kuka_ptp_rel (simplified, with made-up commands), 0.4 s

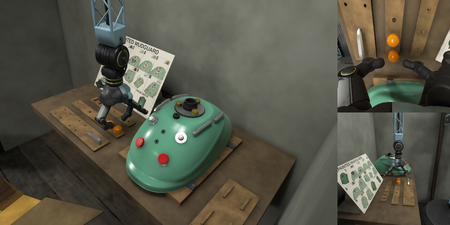R joints -13 71 0 108 -1 1 13, 587 119 55, 0 0 -100, 100 0 0, 44, tips 0 -35 158, 30 124 157, 0 33 160, -30 123 158. Torso joints 792. Base. Camera 148 -490 626, 64 52 -57, 66 -74 7

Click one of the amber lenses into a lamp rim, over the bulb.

PTP_REL {A1 0.26, A2 3.52, A3 -0.02, A4 -2.72, A5 -0.07, A6 -0.84, A7 -0.19}
GRIP(44.4)
